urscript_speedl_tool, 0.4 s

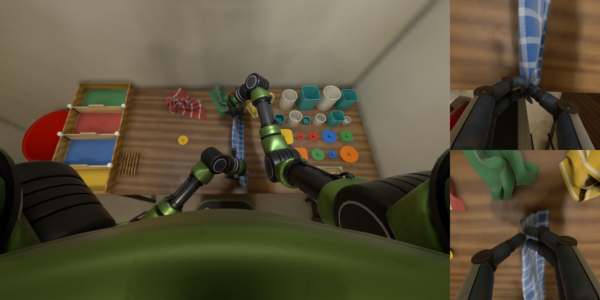R 49 804 503, -4 100 0, 100 4 2, 0, tips 0 -8 143, 12 9 146, -12 8 145. L 53 802 189, 9 100 0, 100 -9 0, 0, tips 0 8 144, 12 -7 145, -12 -8 145. Base. Head 0 69. Camera 905, 0 93 36, 100 0 0

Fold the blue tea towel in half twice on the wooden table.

speedl(in_tool([0.000, 0.003, -0.044, 0.01, 0.00, 0.03]), a=5) # right
rq_move(255) # right
set_thumb([0.000, 0.000, 0.000]) # right
set_index([0.000, 0.000, 0.000]) # right
set_middle([0.000, 0.000, 0.000]) # right
speedl(in_tool([-0.002, 0.007, -0.044, -0.02, 0.00, 0.00]), a=5) # left
rq_move(255) # left
set_thumb([0.000, 0.000, 0.000]) # left
set_index([0.000, 0.000, 0.000]) # left
set_middle([0.000, 0.000, 0.000]) # left
set_base([0.000, 0.000, 0.000])
set_head([0.00, 0.00])
